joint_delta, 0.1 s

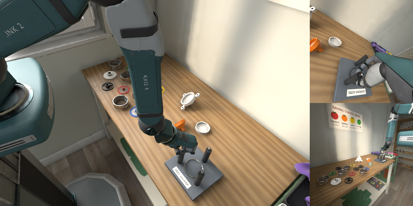R joints 24 56 120 -34 0, 499 -181 106, 0 0 -100, 91 -41 0, 4, tips 7 33 125, 24 59 125, 7 45 70. Torso joints 823. Camera 258 -436 718, 30 62 -72, 90 -43 0

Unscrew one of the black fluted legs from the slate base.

R500501499499500496t498507499i502493498m500500499
